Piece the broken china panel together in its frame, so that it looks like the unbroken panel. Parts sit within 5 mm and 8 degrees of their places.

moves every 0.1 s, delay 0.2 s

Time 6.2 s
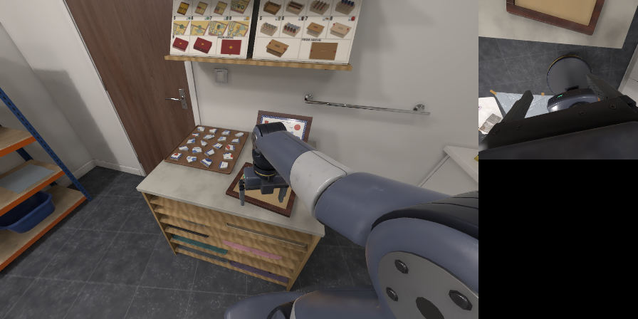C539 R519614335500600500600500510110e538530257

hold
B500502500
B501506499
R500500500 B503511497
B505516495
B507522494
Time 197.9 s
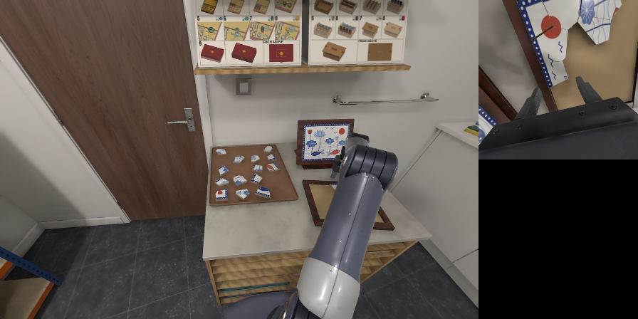C539 R616656393500600499498499400070e575570325

R486498497500490500500
R483498498500489500500
R482498497500487500500
R481498497500485500500
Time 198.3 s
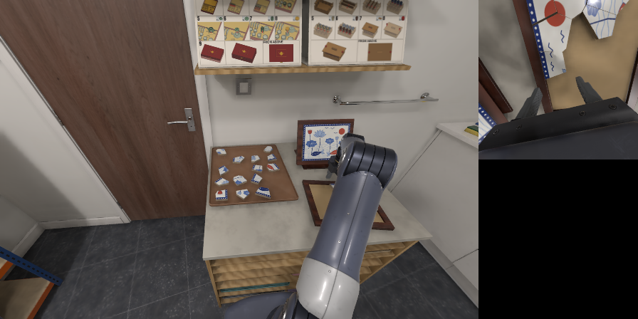C539 R610656393500600500513500401070e572566324

R478498497500484500500
R477498497500483500500
R477498498500482500500
R477498498500482500500
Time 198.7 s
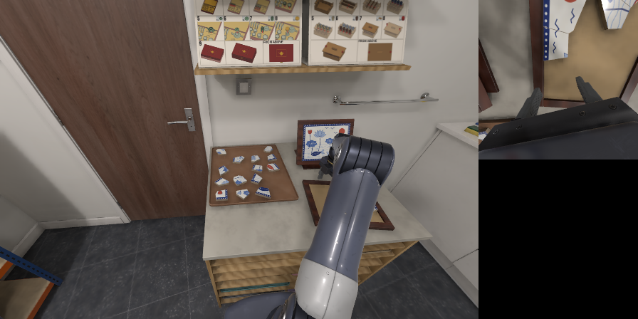C539 R601656392500600500537500407070e567562323

R476498498500482500500
R474499498500481500500
R475499499500481500500
R476499498500482500500
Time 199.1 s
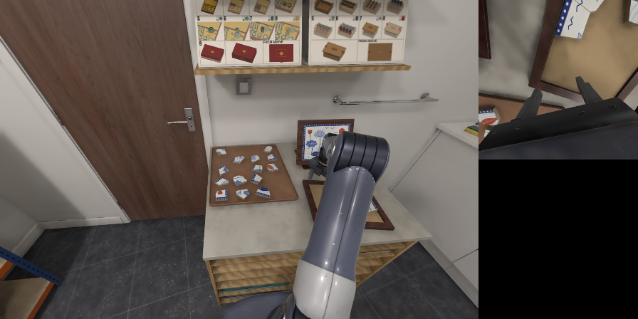C539 R590655391501600500562500421070e561558321

R475498498500482500500
R475498497500482501500
R475498497500482501500
R474499497500482500500
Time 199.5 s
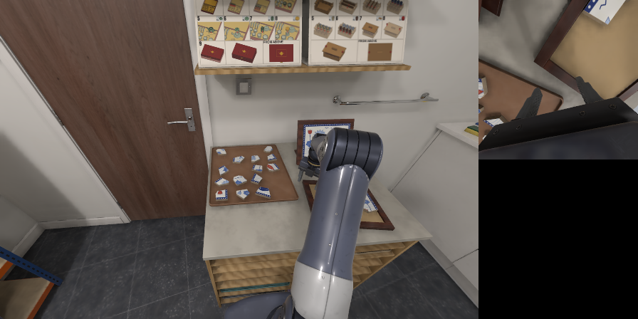C539 R579655391500600500581500442070e556555320

R475499498500482500500
R476498498500481500500
R476498497500481500500
R476498497500482500500
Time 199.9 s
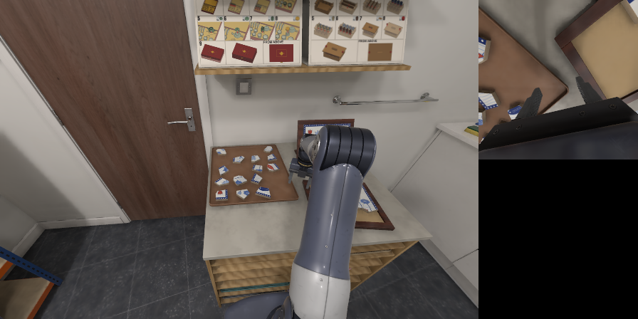C539 R568655390501600500594499467070e551553319

R476498498500482500500
R476498499500482500500
R476498499500482501500
R475499499500481501500
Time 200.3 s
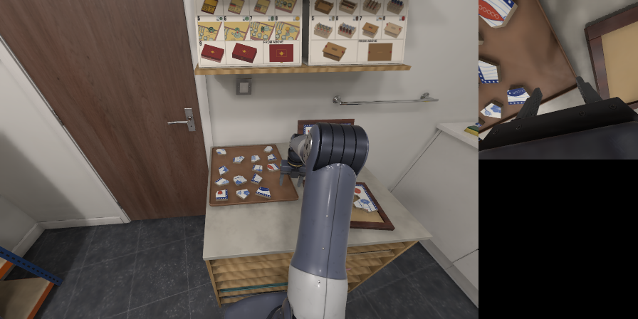C539 R557654389501600500600499494070e546551318

R476500498500482500500
R476500497500482500500
R476500497500481500500
R475500497500482500500
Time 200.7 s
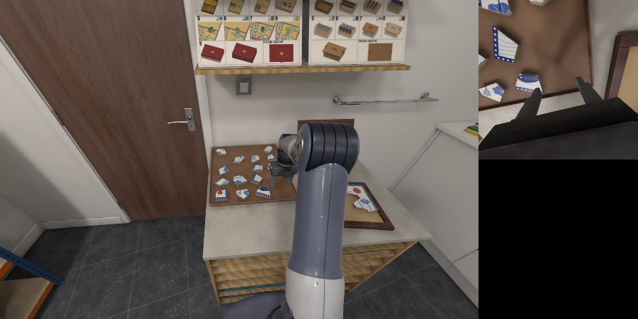C539 R547654389501600500597499523070e541550317

R475500497500481500500
R476500497500481500500
R477501497500482501500
R476501498500482501500
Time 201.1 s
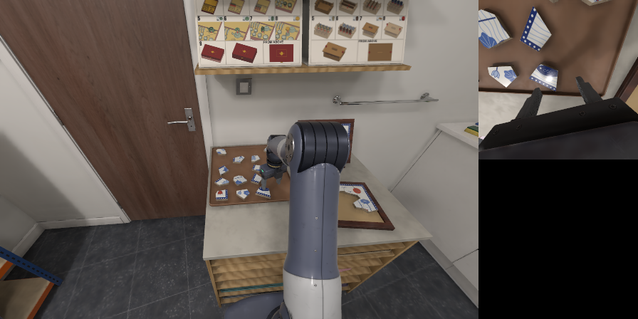C539 R536654388501600500587499550070e536550317

R476502499500483500500
R476503499500484500500
R479502498500486500500
R482501498500489500500
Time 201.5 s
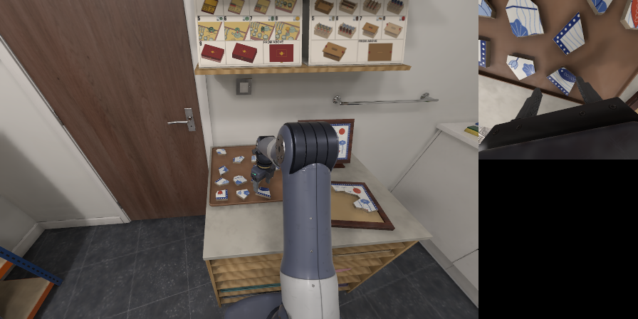C539 R525656387501600500571500571070e531550317

R483501499
R483501499
R485501498
R486501498
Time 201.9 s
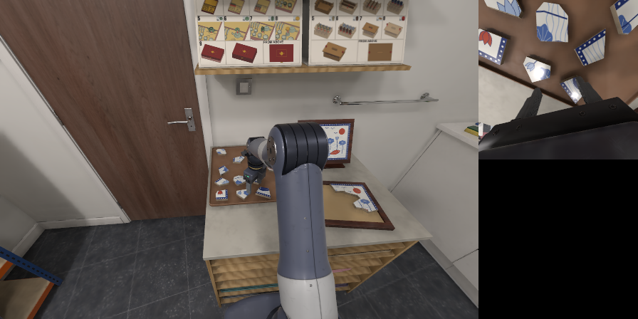C539 R517656387501600500563500577070e528551318

R488502498
R489502498
R490503499
R492503500
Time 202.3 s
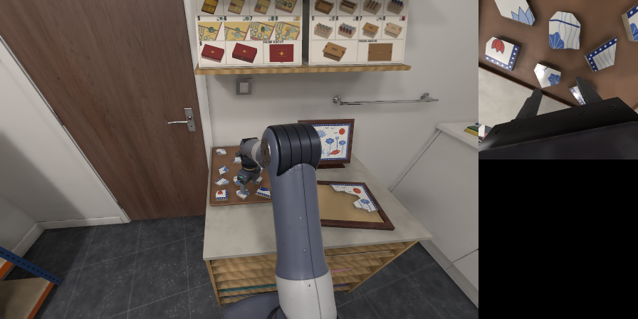C539 R511657387501600500563500577070e525551318

R493504499
R494504499
R496503499
R497502499
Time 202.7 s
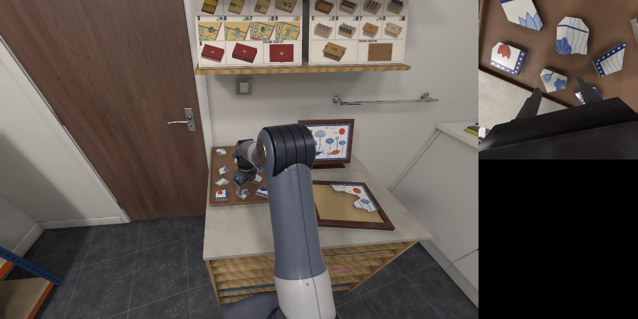C539 R508659387501600500564500577070e523553319

R498502498
R499503498
R500502499
R500501499
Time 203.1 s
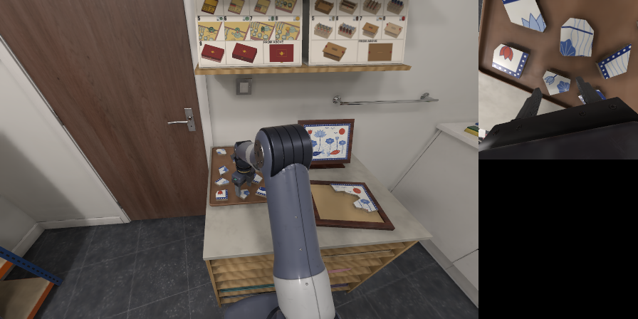C539 R506661386501600500564500577070e523553319

R500501499
R501501499
hold
R501500500
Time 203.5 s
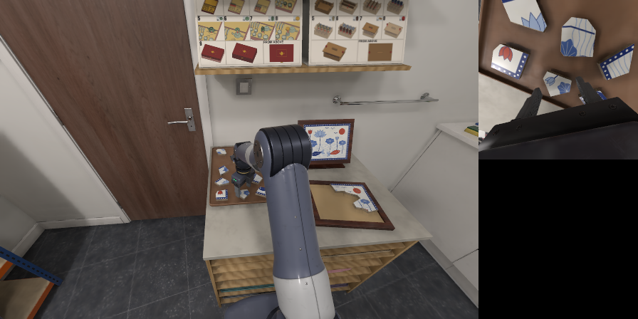C539 R506662386501600500564500577070e522553320

hold
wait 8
R501500499
R501501498
R500503498
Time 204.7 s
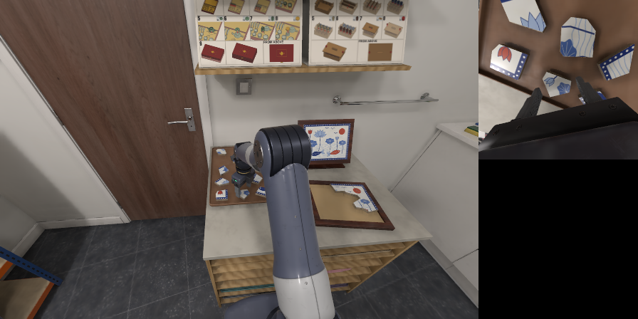C539 R506662386501600500564500577070e522554320

R500503499
R501504500
R501504501
R501504501
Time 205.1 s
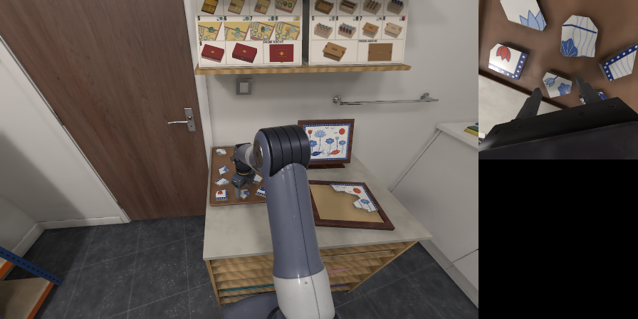C539 R506663386501600500564500577070e522554321

R501504500
R501504499
hold
hold
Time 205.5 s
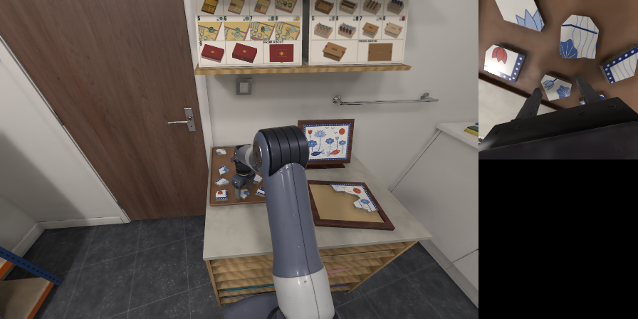C539 R506665387501600500564500577070e522555322

hold
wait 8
R501500499500499500473
hold
hold
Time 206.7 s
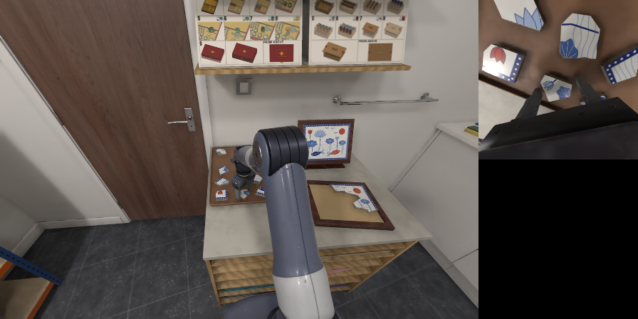C539 R507666387501600500563500578065e522555322

hold
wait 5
R500498499
R500495499
R501492499
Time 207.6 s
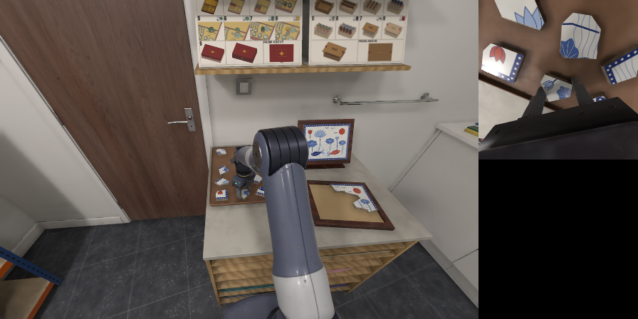C539 R507666387501600500563500578054e522555322

R501490499
R501489499
R501491499
R501495499
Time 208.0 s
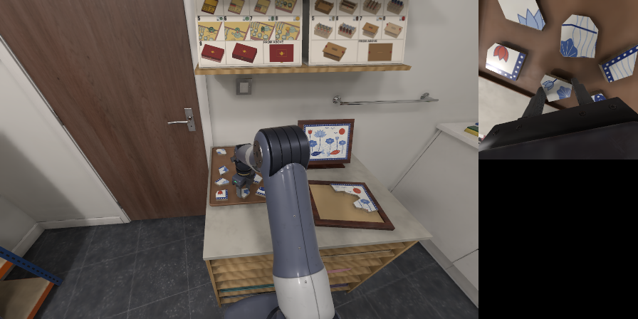C539 R507663386501600500563500578054e522554320

hold
hold
R500498500500501501500
R500497500500502501500
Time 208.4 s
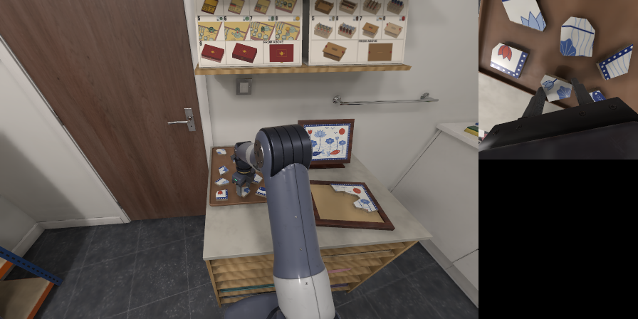C539 R507661386501600500563500578054e523553320

R502495500500503500500
R503494500500504500500
R505493499500506500500
R507493498500507500500
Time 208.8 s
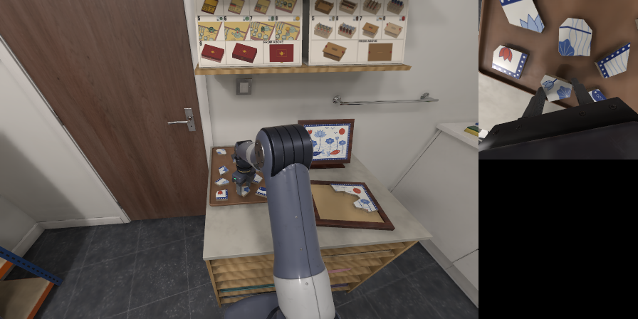C539 R507660387500600500566500575054e523553319

R510493498500508500500
R513493498500510500500
R515493498500511500500
R517494497500512500500
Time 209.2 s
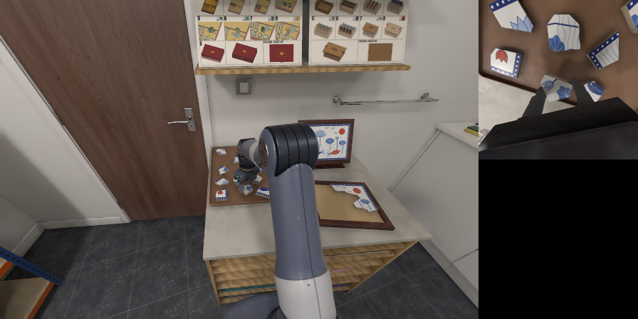C539 R511657386500600500575500566054e525551318

R518494497500514500500
R519493498500516500500
R522493497500518499500
R524494497500518499500
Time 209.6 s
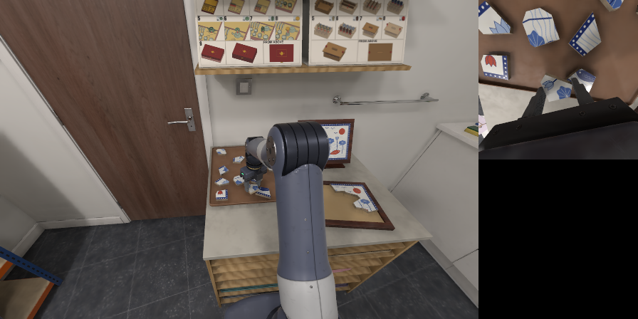C539 R519654386500600500588500548054e529549316

R524496497500518500500
R524497498500518500500
R524498498501518500500
R525498497501519500500
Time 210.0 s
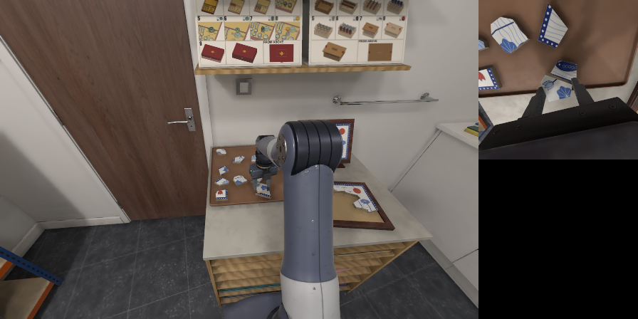C539 R529653385500600499598500522054e533548314

R525497496500519500500
R525497497500518500500
R525497498500518499500
R525498498500518499500
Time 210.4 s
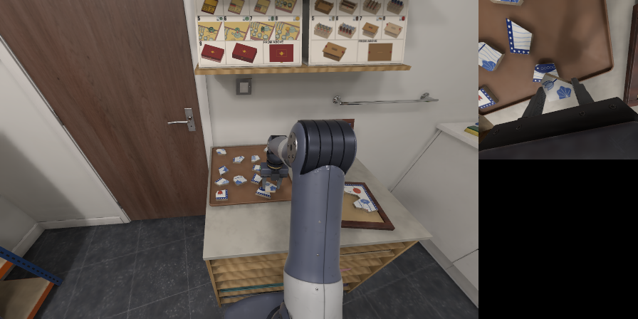C539 R540652384500600500600500493054e538547313

R525498497500519500500
R525498497500518500500
R526498497500518500500
R525498497500518500500
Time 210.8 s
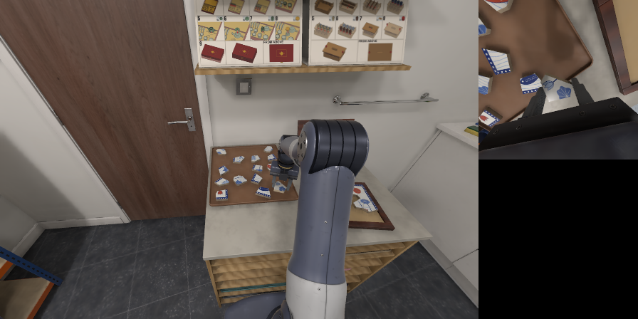C539 R551652383500600500594499466054e543547313

R524498497500518500500
R525499497500518500500
R526499497500519500500
R526499498500519499500
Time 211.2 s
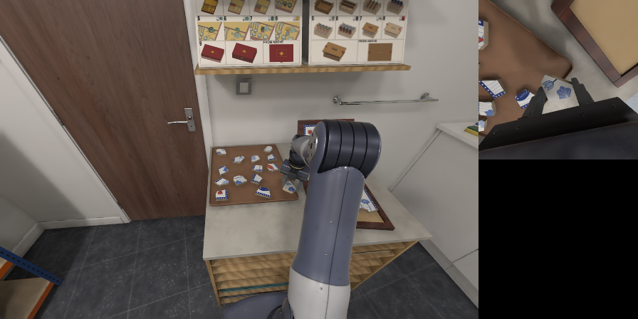C539 R562651382500600499581500441054e548547312

R525499498500518499500
R525499497500518500500
R525499497501518500500
R525500498501518500500
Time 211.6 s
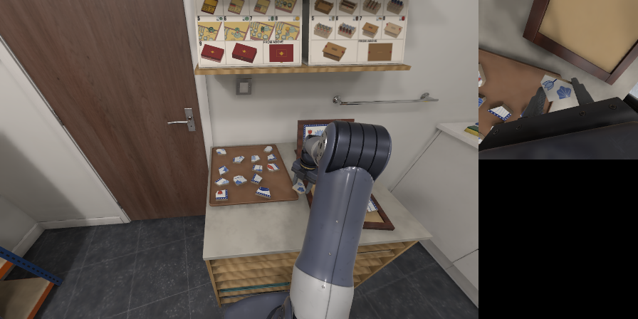C539 R573651381500600499560499420054e552548312

R524500498500518500500
R524501498500519499500
R525501498500519499500
R526501498500518500500
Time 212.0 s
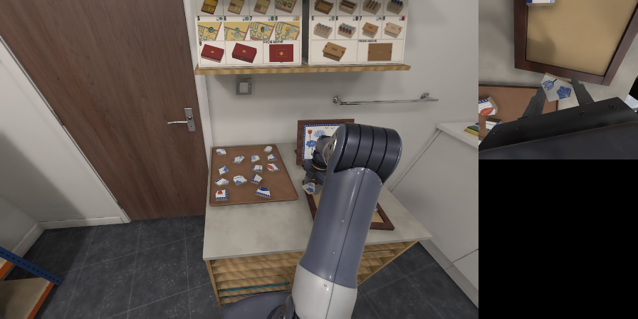C539 R584651380500600500536500407054e557550313

R526500497500518500500
R525500497500518500500
R525500497500518500500
R524500497500518499500
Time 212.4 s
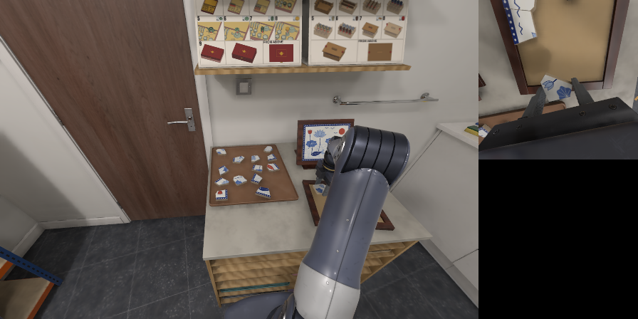C539 R595652380500600499508499400054e563552314

R522500497500518499500
R521501497501518500500
R521501498501517500500
R520501498500515500500
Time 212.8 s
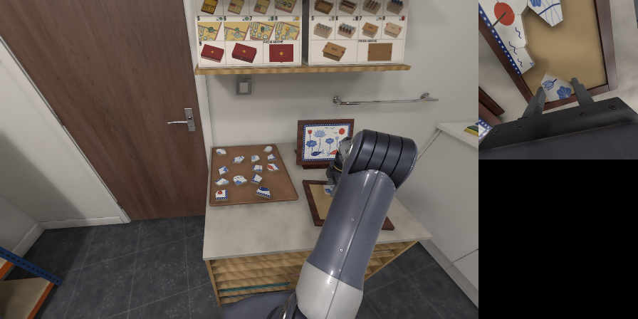C539 R605653379500600500480500402054e568554314

R519502498500511500500
R518502497500506500500
R517502498500503499500
R516502498
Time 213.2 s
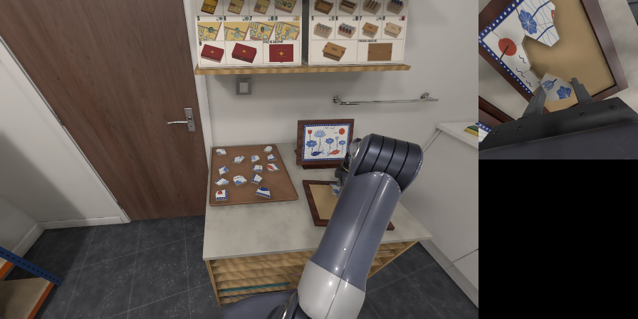C539 R614654378500600499464499407054e572558315

R514501498
R513501498
R513502498
R511503498
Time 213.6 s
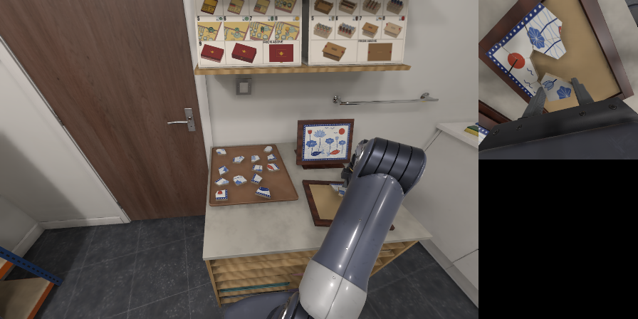C539 R621655378500600500463500407054e576560315

R510503499
R509503499
R508502499
R507502499
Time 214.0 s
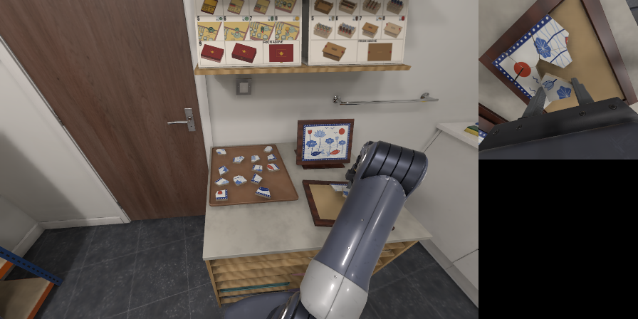C539 R626657377500600499463500407054e579563316

R506502499
R505502499
R504502499
R503502499
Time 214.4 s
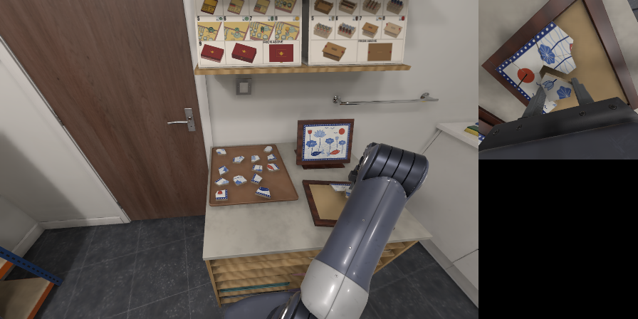C539 R628658377500600499463500407054e580564317

R502502499
hold
R500501499
hold
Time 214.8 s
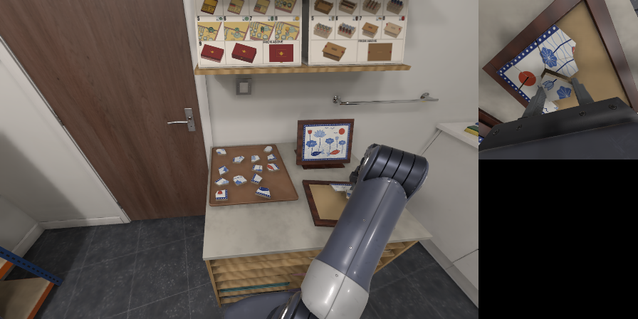C539 R630659377501600499463500407054e581565317

R500501498
hold
hold
hold
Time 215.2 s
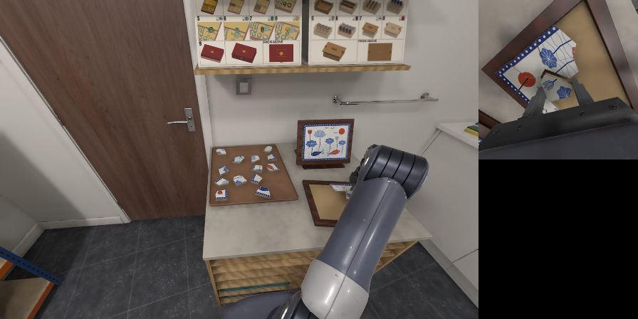C539 R630660377501600499463500407054e581565317

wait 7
R499500499500500501500
hold
hold
hold
hold
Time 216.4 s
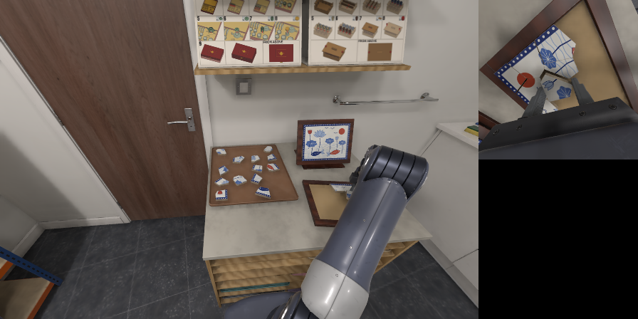C539 R630660377500600499463499407054e582566317

hold
R499498500
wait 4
R500501499
R500502499
R500502499
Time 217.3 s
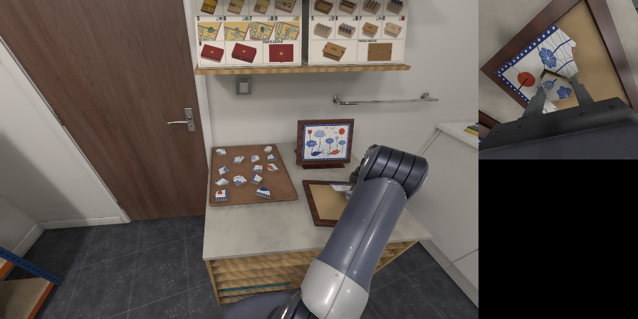C539 R630660377500600499463499407054e582566317

R500502500
R501503500
R501502500
R501501499
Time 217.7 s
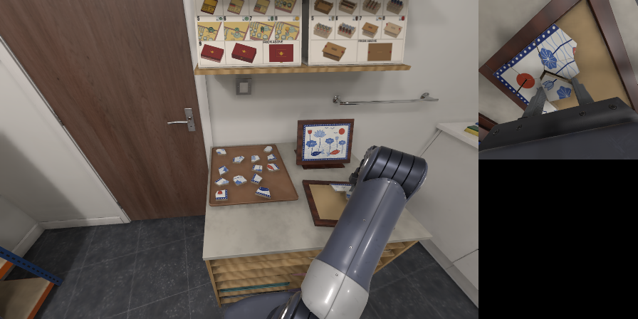C539 R630662377500600499463499407054e582567318

R501501499
hold
hold
hold
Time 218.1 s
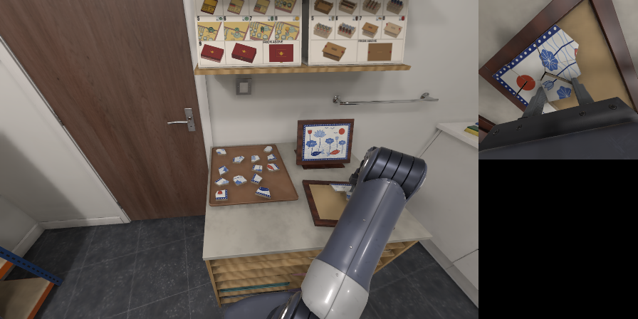C539 R630662377500600499463499407054e583567318

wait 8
R500499499
R501499499
hold
hold
R500500499
hold
hold
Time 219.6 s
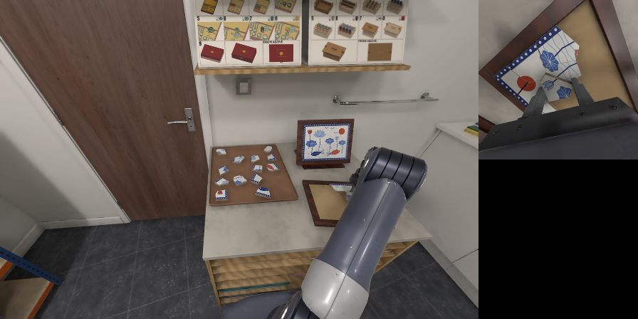C539 R631662377500600499463499407054e583568318

hold
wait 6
R500499499500501500514
R500499499500501500509
hold
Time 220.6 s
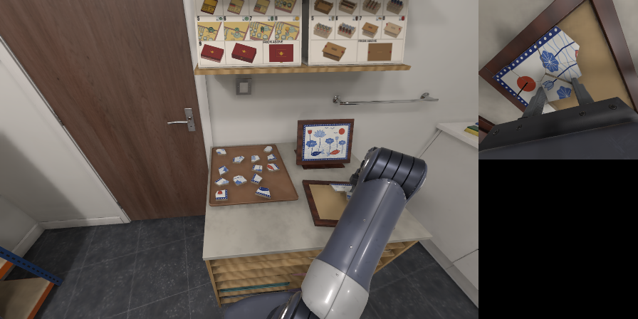C539 R631662377500600499462499407058e583568318

hold
R499498500
R499496499
R499493499
R499489499
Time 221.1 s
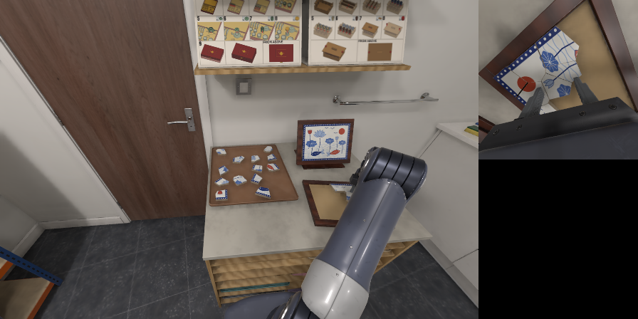C539 R631662377500600499462499407063e583567318

R500486500
R500486500
R500489500
R500492499
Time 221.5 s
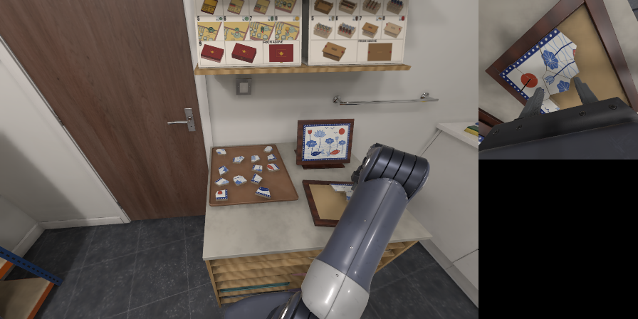C539 R631657377500600499462499407063e582565317

hold
hold
hold
hold
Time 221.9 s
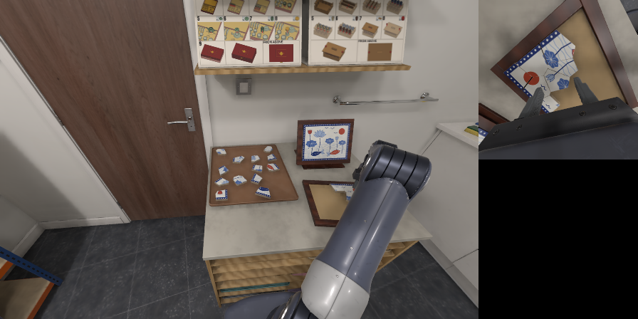C539 R631655377500600499462499407063e582565316

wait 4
R499498500500499500504
R499497500
R497496499
R493495499500498499500
R488495499500497499500
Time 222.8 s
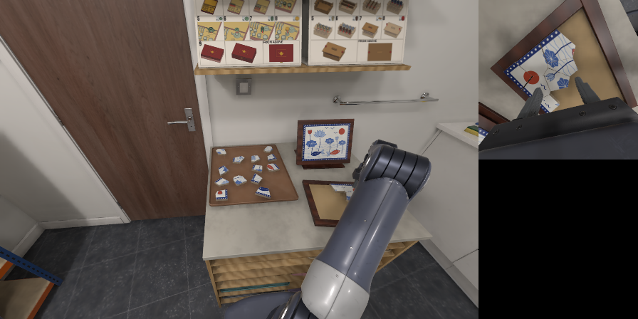C539 R630654377500600499463499407067e581564316

R482496499500496500500
R476496499500495500500
R471495500501494500500
R465495499500492500500
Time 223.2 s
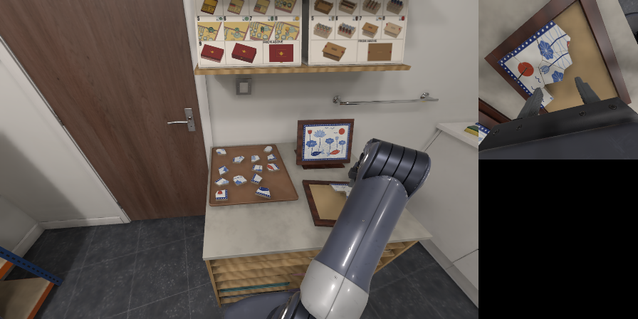C539 R623653377500600499469499405067e577560315

R459496499500491500500
R453497498500489501500
R449498496500488501500
R449498496500489500500
